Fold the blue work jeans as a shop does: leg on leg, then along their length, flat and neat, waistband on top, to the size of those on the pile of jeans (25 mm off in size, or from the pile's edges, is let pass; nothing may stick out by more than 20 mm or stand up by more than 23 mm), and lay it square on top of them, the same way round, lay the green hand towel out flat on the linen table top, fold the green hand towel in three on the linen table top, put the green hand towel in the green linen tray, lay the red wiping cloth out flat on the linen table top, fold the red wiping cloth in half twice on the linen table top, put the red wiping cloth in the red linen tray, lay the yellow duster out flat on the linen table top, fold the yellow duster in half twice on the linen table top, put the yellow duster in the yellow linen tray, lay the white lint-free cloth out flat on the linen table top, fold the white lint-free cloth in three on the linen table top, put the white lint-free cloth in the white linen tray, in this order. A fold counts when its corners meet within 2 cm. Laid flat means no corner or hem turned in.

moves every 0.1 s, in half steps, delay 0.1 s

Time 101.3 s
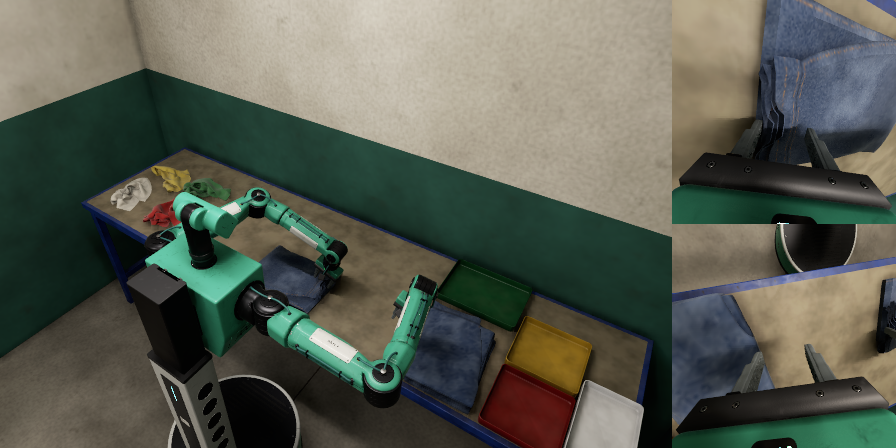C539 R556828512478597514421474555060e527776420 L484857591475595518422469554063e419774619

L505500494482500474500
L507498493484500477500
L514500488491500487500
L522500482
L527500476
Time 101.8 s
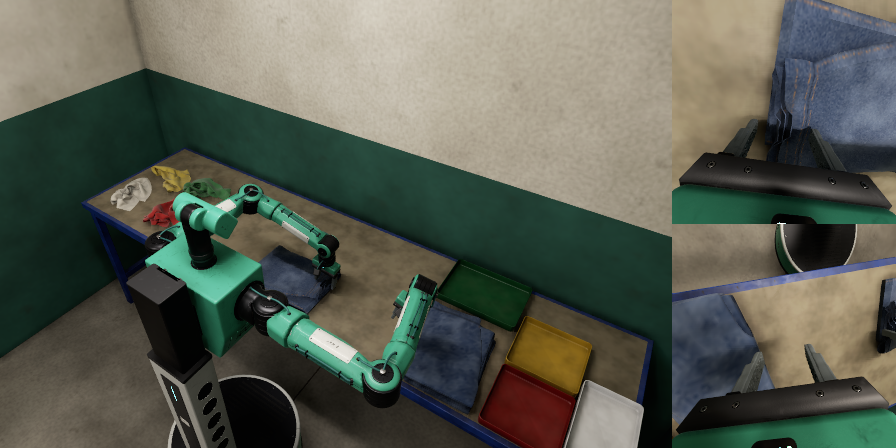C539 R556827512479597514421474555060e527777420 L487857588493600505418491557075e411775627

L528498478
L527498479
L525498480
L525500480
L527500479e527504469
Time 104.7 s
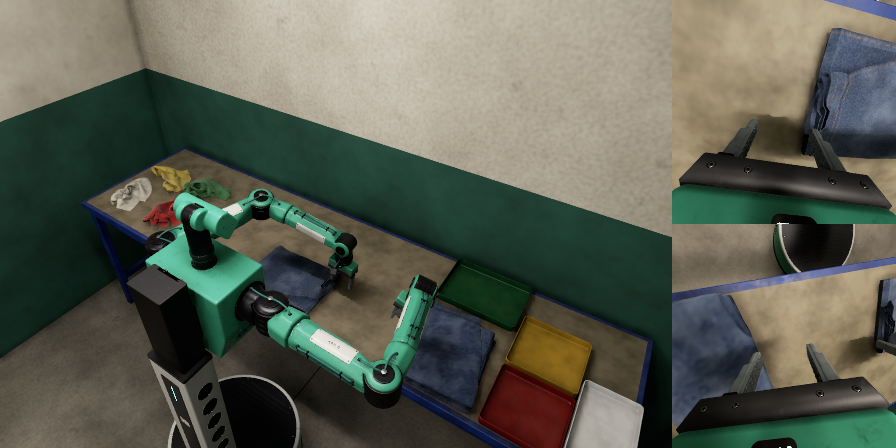C539 R556828513477596516421472555073e528776420 L502843577494600505418492557079e424771613

R473494531508500509506 L428454540494500492500e430466568
R467496533508500512500 L423456544493500490500
R463496535509502513500 L420464543490500490500
R457500540511504512500 L417478545489500488500
R449504545511506512500 L414490548487500485500
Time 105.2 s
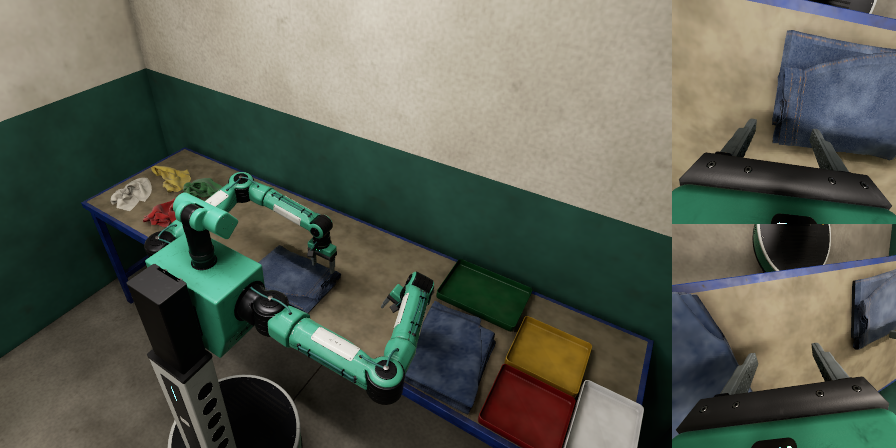C539 R548827522468592523425460553080e530777423 L483833588504600498418504557079e403764632

R447504546511506512500 L415498547486500483500e382514562
R449504545511506512500 L417498548487500482500
R450506544511506512500 L415498547487500482500
R449508545512506514500 L415498547486500483500
R447506546512506514500 L415500546486500483500e366526525
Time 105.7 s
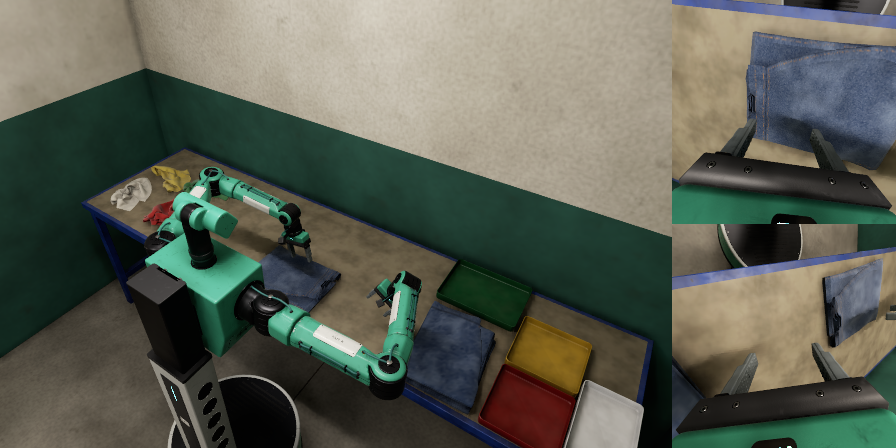C539 R534829534459585534433447552080e532777426 L460832601520597487420524555079e370768648

R448506544511506512500 L415500547489500484500
R449506543511506512500 L415500547489500484500
R450504544512506514500 L417498548487500482500
R450506544512506514500 L417498548487500482500
R450508544511506512500 L417498548487500482500e369522472
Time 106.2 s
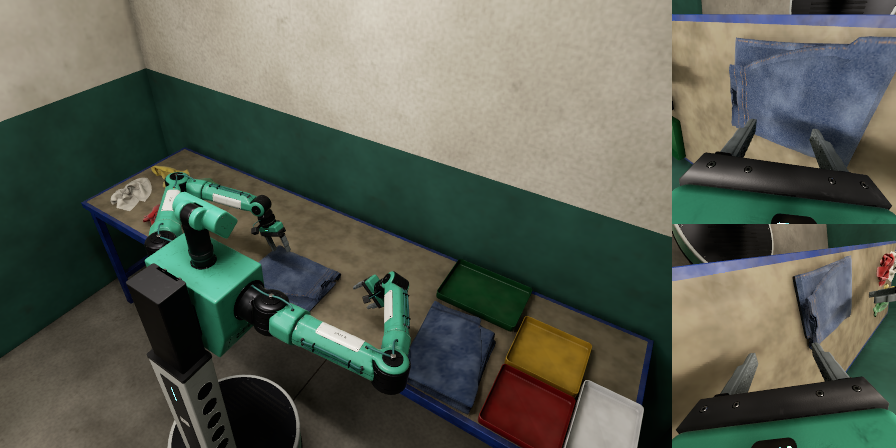C539 R522831546452576543442435550080e534778430 L441833613534591477425542552079e332776651

R450508544511508512500 L418504547486500483500e376518465
R451510546512508514500 L422512542485500481500e388522458
R448516551515510514500e516510533 L438518531484502477500e404528460
R447518556516514513500 L458516520482502474500e428526462
R445522558516516513500 L467522516479500470500
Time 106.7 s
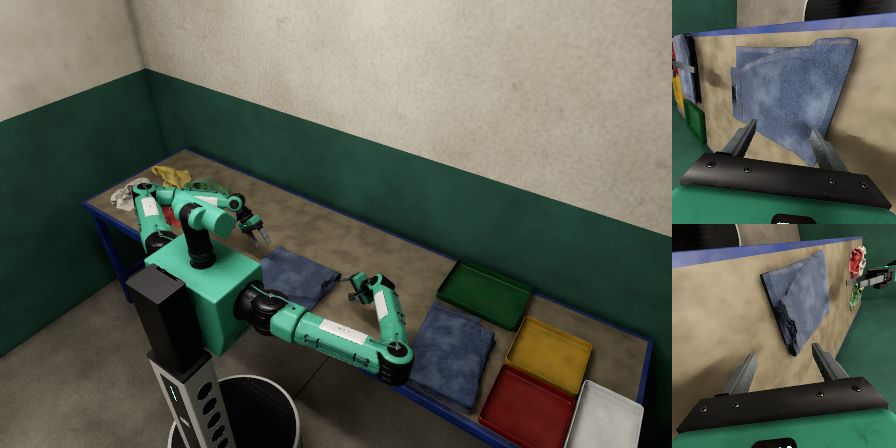C539 R508835560447563556456422545080e538779437 L419835625552577464437564545079e300782641

R444528556516516513500 L467526516479500470500
R447528556518516512500 L468528513479500470500
R448528555518516512500 L469528512479500470500
R457538547519512514500 L477538509481500472500
R469548536519508514500 L485548503481500472500
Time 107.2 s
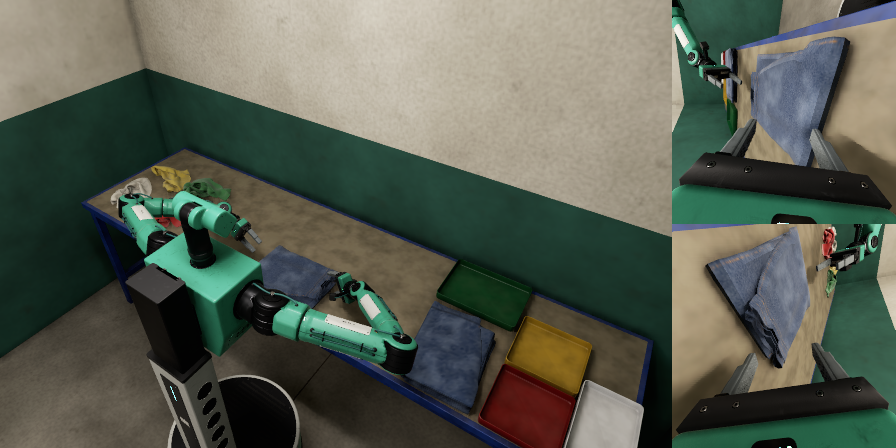C539 R493843576449547572473411538080e542785449 L411843629570552451458586530079e286789632

R485548520515506511500 L494548499484500477500
R495540506513504508500 L501538497490500482500
R499522498 L501520494496500491500
hold
hold
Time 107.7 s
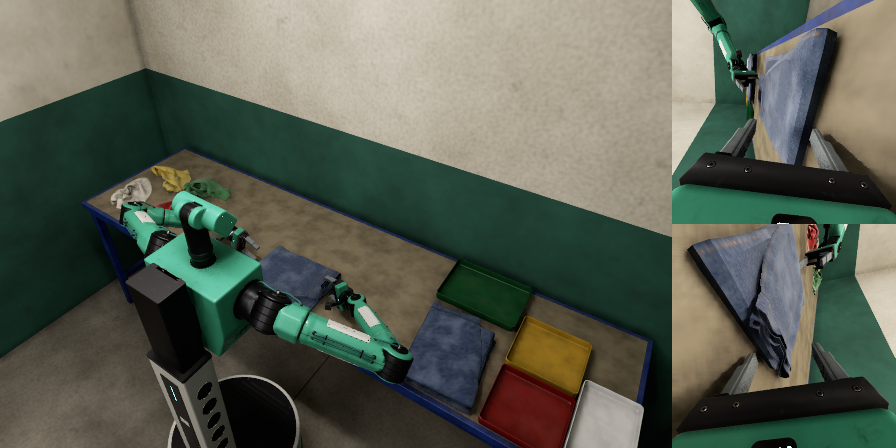C539 R490852580449534579481406529080e540801452 L410852629577534446472594520079e286798630

hold
R499498498501500502500
hold
L501498497
L503498498
hold
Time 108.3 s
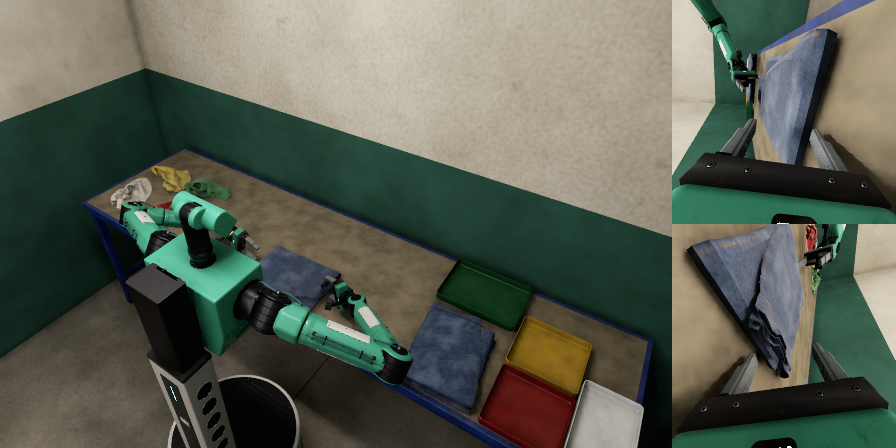C539 R490852580448534579481406528080e540801452 L410852629577535446472594520079e286798630

hold
hold
R497502499 L501502497
R496506501 L502506496
R496508501 L502508496
R496508501 L502508496
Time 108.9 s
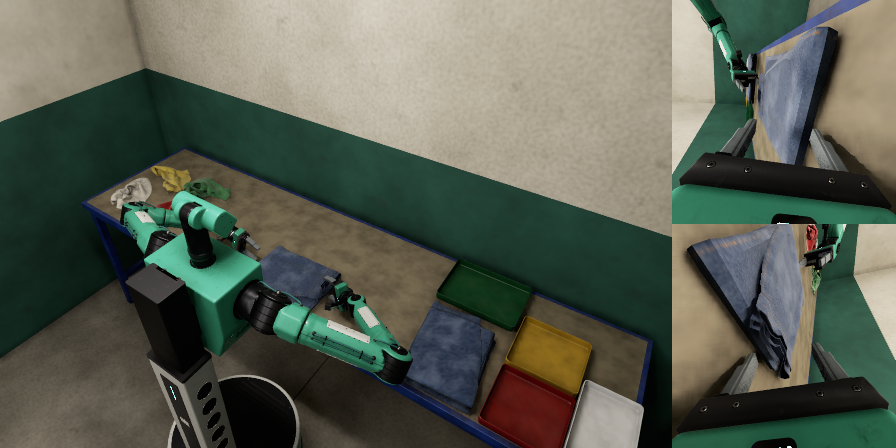C539 R490853580448534579481406528080e540802452 L411853628577535446472594520079e287799630

R496508501e497516502 L502508496
R497506499e497516502 L502508496e507502507
R499504498e498510501
R499500498e499504503
Re499502503
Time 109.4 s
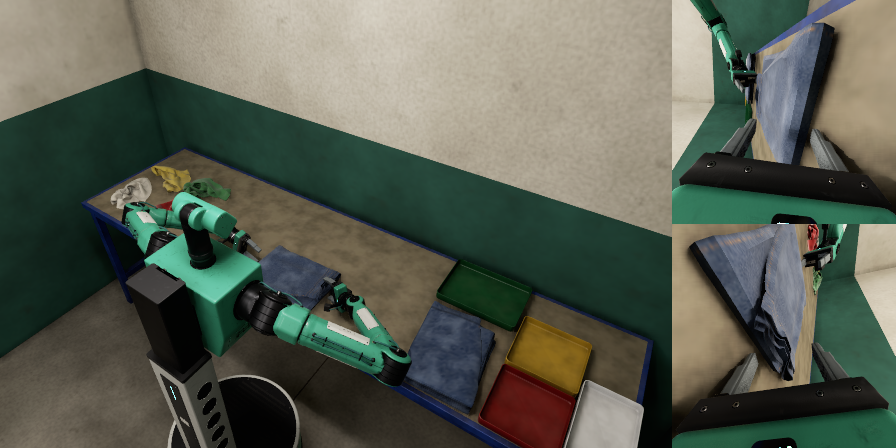C539 R489855581448534579481406528080e540805452 L412855628577534446472594520079e288799631

hold
hold
R497500502 L502500496
R493500505 L505500494
R491500504 L509500492
R489500505 L509500492
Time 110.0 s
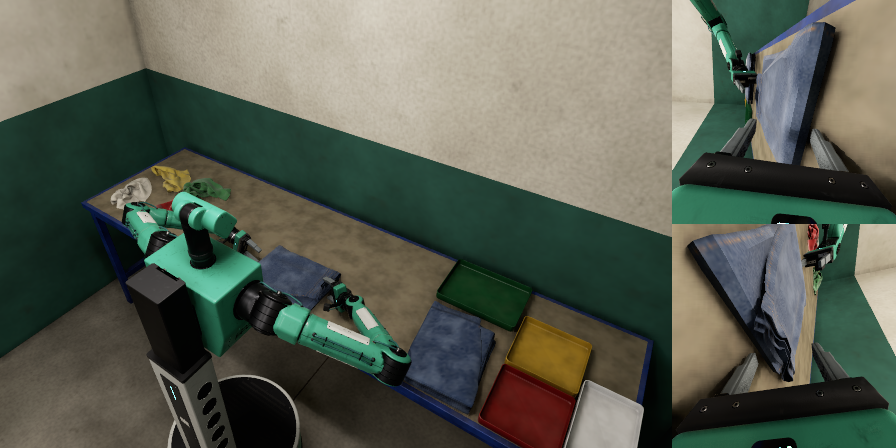C539 R489856581449534579481406528080e540805453 L412856627577535446472594520079e288799631

R487500506 L509500492e506516498
R487500506 L509500492e505518497
R489500505 L510498490
R487498506 L512498489
R486498507 L510498490
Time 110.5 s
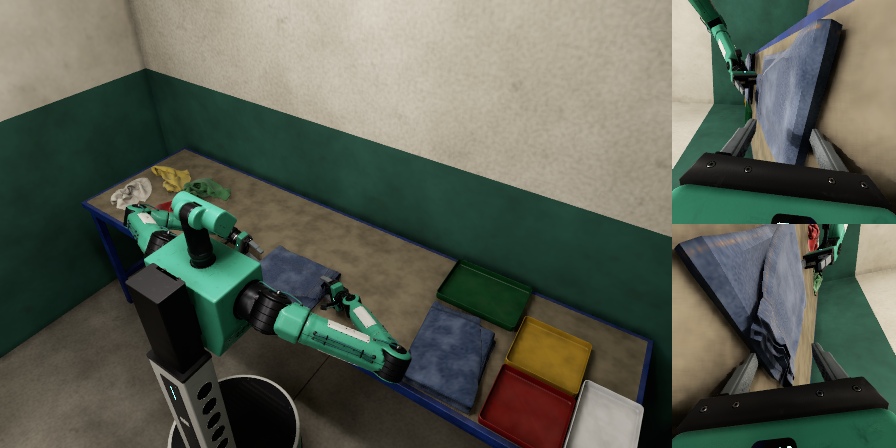C539 R486856583449534579481406528079e540805456 L414856626577535446472594520079e289802631

R487498506 L509498492
R487498506 L509498492
R487500506 L509498492
R489498505 L509498492
R491498504 L507500495
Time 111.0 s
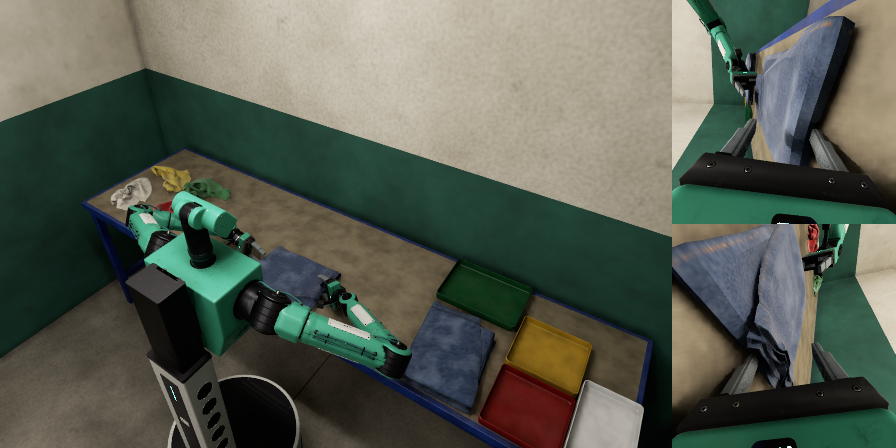C539 R483856585449534579481406528079e541805459 L418856624577535446472594520079e291803631

L503500498
hold
hold
R495500503 L502498496
R492498506 L505498494499500498500
R488498508 L509498492
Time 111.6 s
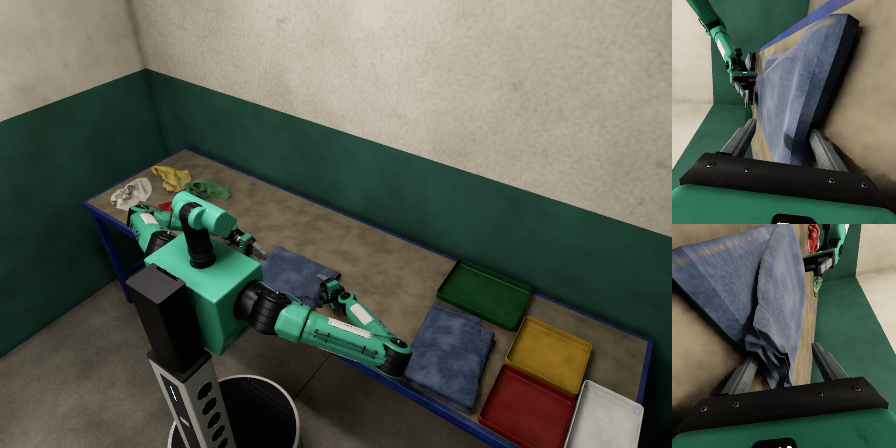C539 R482856586449534579481406528079e541805461 L419856623577535447472594520079e292803632

R486498507 L509500492
R486498507 L510498490
R486498507 L512498489
R486498507 L512498489
R487498506 L512498489
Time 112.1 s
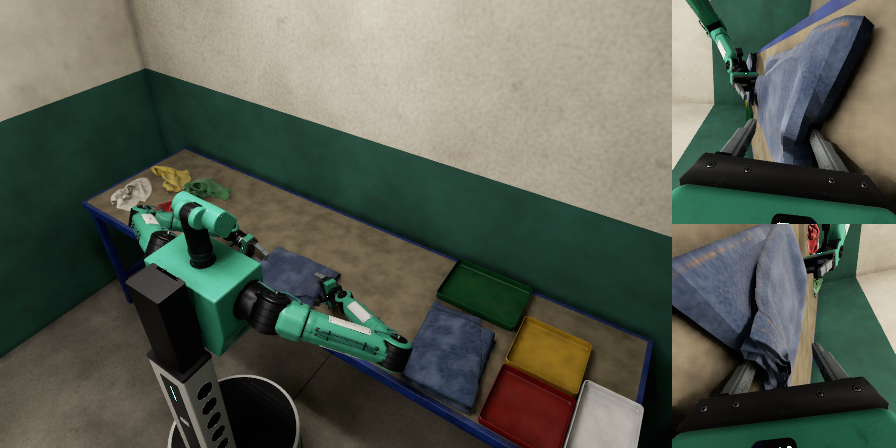C539 R479856588449534579481406528080e542805464 L421856621577534446472594520079e293805632

R487498506 L510500490
R487498506 L510500490
R489498505 L509498492
R492498506 L507498493
hold
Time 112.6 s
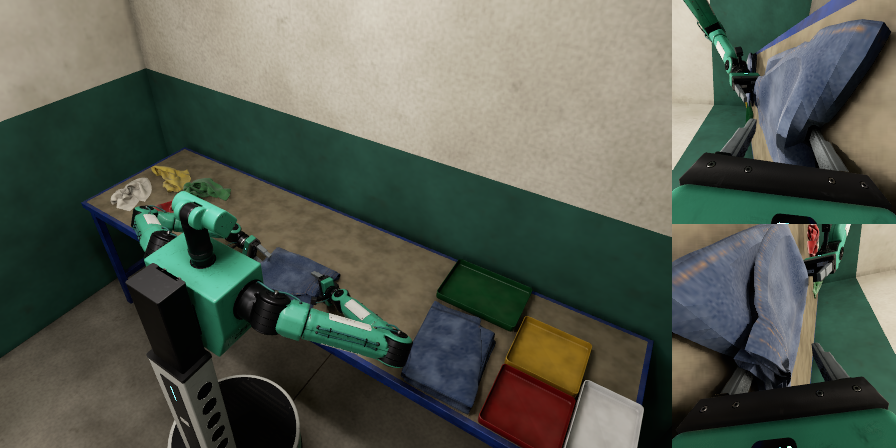C539 R476856589449534579481406528080e543804468 L424856619577534446472594520079e295806633

hold
hold
R497494499503500501495 L501494497499500498496
R497488499504500502490 L501488497497500495490
R496486498505500504500 L501486497497500495500
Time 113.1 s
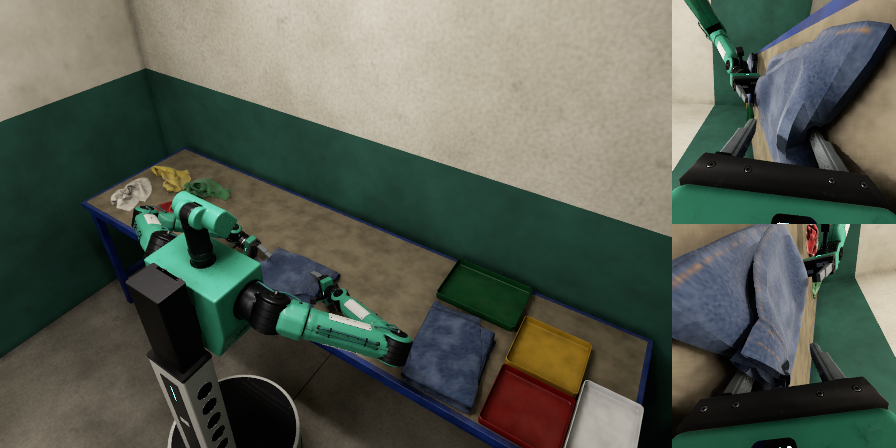C539 R476855590448533579481406527070e543804469 L425855619577533446473594519070e295806633

R496484498505500504494 L502486499497500495495
R496484498505500504500 L501486497497500495500
R497484499505500504500 L501486497497500495500e497516492
R497490499504500502500 Le498514494
L499496498499500498500
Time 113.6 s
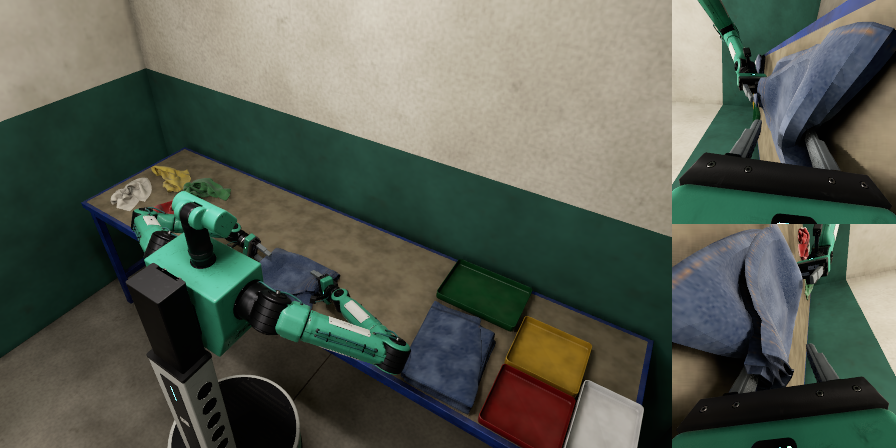C539 R475852590447528580485404524064e541808465 L425852619579528445477596516064e294808632

hold
hold
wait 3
R496498501499500498494 L502498496501500502494
R494498502495500496488 L504498495503500505488
R496500501 L501500497
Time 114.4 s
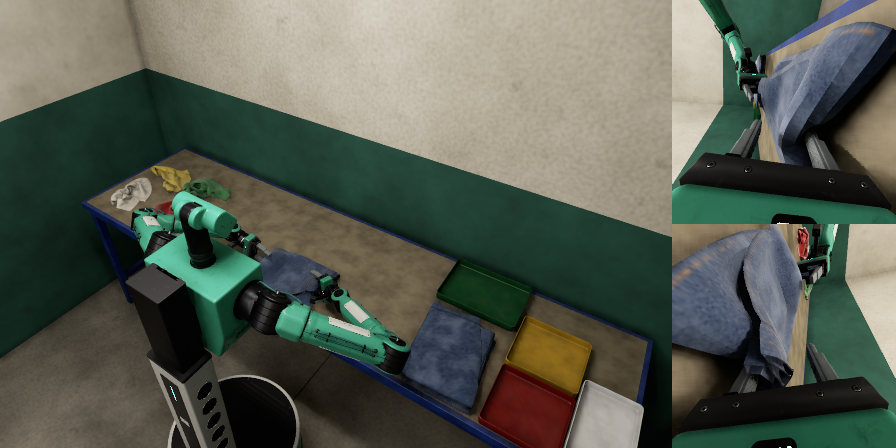C539 R475852590448529580484404524059e541808465 L425852618579529445477596517061e294808632

R499504498499500498494 L497502499501500502493
R499506496 L496504498
R499504496500500500493 L499504498502500499494
R499504496 L499506498
R501504497501500502494 L497506499500500500494
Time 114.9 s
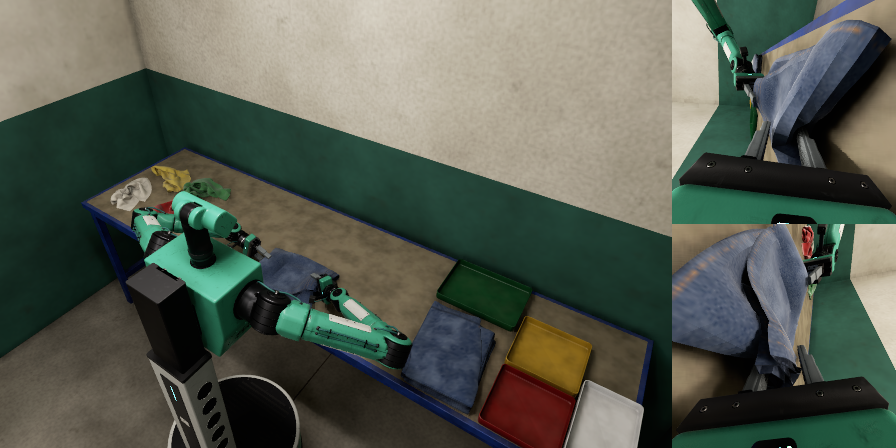C539 R475853590448531580483405526040e542805467 L425853618578531446475595518040e295808632

R501504497 L497504499
R499504496500500500494 L499504498500500500493
R501504497 L499504498
R501504497500500500493 L497504499500500500494
R501506497 L497504499
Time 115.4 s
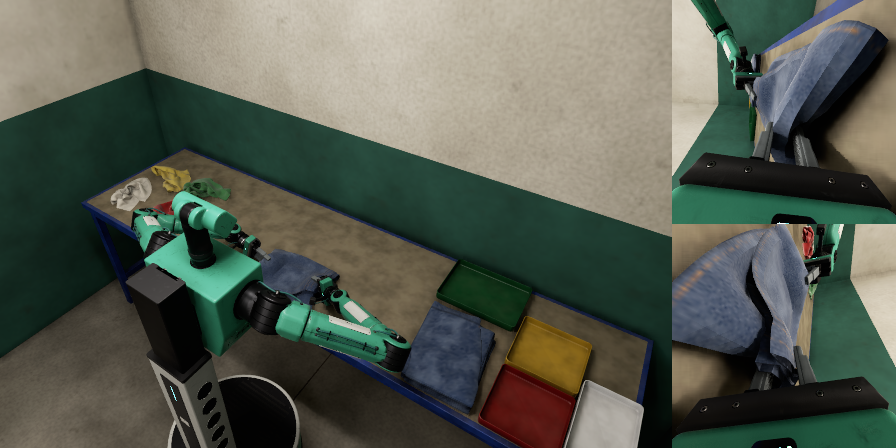C539 R475855589448531580483405526029e542808466 L424855619578531446475595518027e295808632

R501506497500500500493 L499504498500500500494
R501504497 L499506498
R498504497 L499506498
R498502497 L499502498
hold
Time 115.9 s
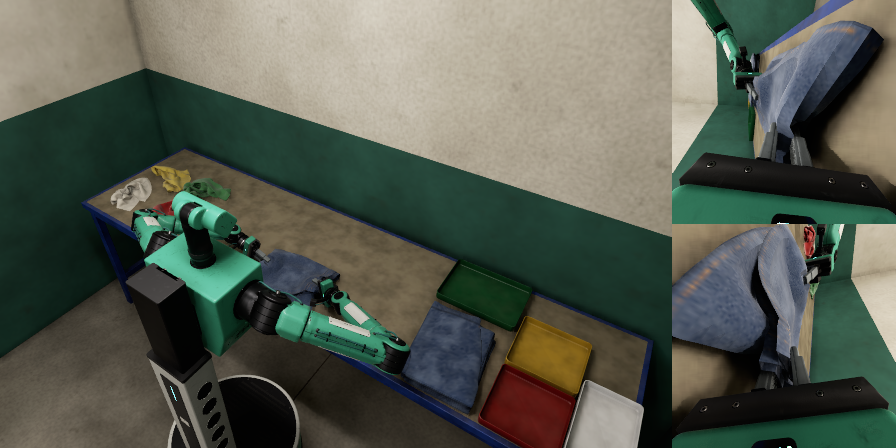C539 R475857589448531580483405526018e541809465 L424857619578531446474595518017e295809632

hold
R500498500502500499491 L499498498499500498491
R500498500502500499491 L499498498499500498491
R497498499500498500492 L501498497500500500492
R497498499500498500493 L501498497500500500494
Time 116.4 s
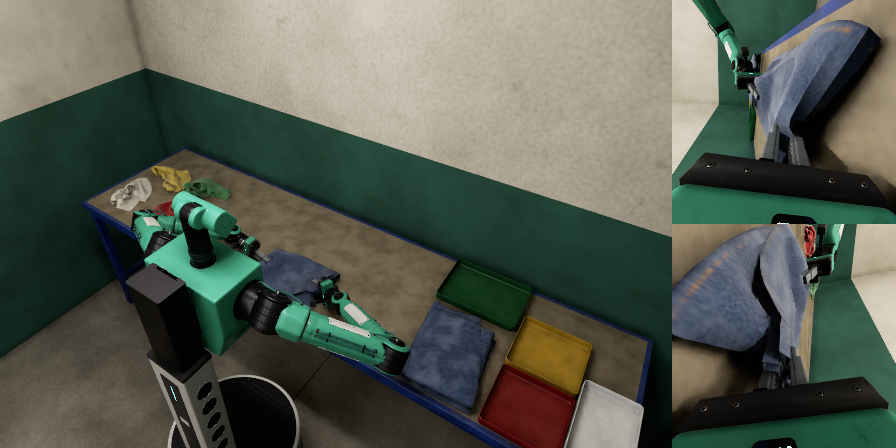C539 R475857589448531580483405526014e541810465 L424857619578531445475595517012e295809631

R499498498500500500493 L501500497500500500494
R499498498500500500493 L501500497502500499494
hold
L499498498500500500500
hold
hold
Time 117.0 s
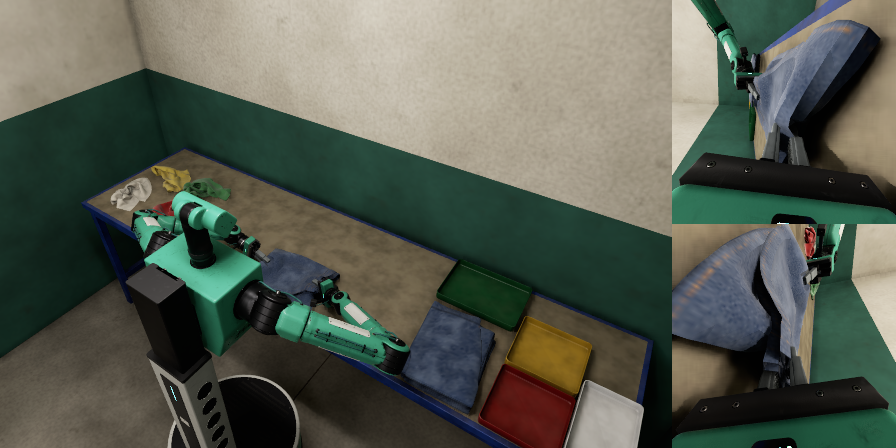C539 R475857589447531579483405526013e541810465 L424857619578531446475595518011e295809631

hold
R499492498499500498500 L499492498501500502500
R499486498498500497500 L500488500502500503500
R501484497495500496500 L497484499505500507500
R503482498492500496500 L496480501505500507500
R503478498492500496500 L495478503505500507500
